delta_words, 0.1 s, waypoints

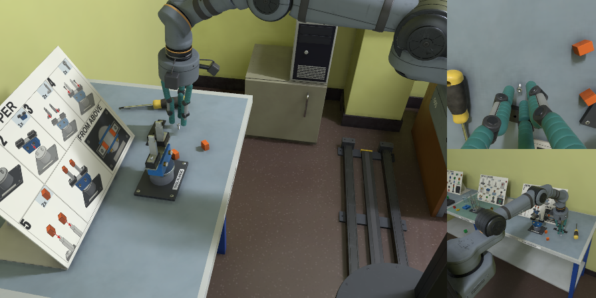R -128 690 903, -8 100 4, 76 9 -65, 22. Base. Camera 733, 0 67 75, 100 1 0

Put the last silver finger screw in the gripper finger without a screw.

R left 1 down 1 tipaway 0 B500501500
